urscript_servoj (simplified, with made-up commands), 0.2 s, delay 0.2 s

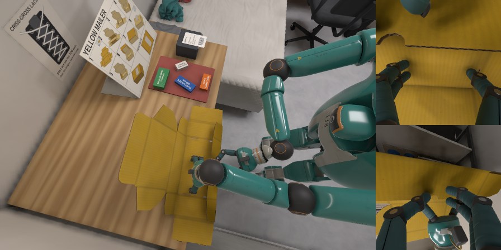R joints 73 16 -77 95 5 -78 -5, 517 120 59, 80 22 -56, -27 96 0, 26, tips 0 -23 146, 12 21 146, -12 21 146. L joints 62 6 3 62 8 -101 -83, 611 150 20, 14 -3 -99, 10 99 -1, 102, tips 0 60 146, 12 -59 146, -12 -59 146. Torso joints 470. Base. Camera 666 201 741, -3 -35 -94, -100 -4 5
right: servoj([1.2672, 0.2753, -1.3503, 1.6609, 0.0905, -1.3635, -0.0876])
right: rq_move(202)
right: set_thumb([0.000, -0.023, 0.146])
right: set_index([0.012, 0.021, 0.146])
right: set_middle([-0.012, 0.021, 0.146])
left: servoj([1.0777, 0.1063, 0.0460, 1.0771, 0.1368, -1.7669, -1.4472])
left: rq_move(48)
left: set_thumb([0.000, 0.060, 0.146])
left: set_index([0.012, -0.059, 0.146])
left: set_middle([-0.012, -0.059, 0.146])
set_torso([0.470])
set_base([0.000, 0.000, 0.0000])

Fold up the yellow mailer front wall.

right: servoj([1.2128, 0.2572, -1.3496, 1.8604, 0.0721, -1.6049, 0.0192])
right: rq_move(190)
right: set_thumb([0.000, -0.028, 0.147])
left: servoj([1.0689, 0.1061, 0.0467, 1.0571, 0.1400, -1.7409, -1.4555])
left: set_index([0.012, -0.060, 0.147])
set_torso([0.468])
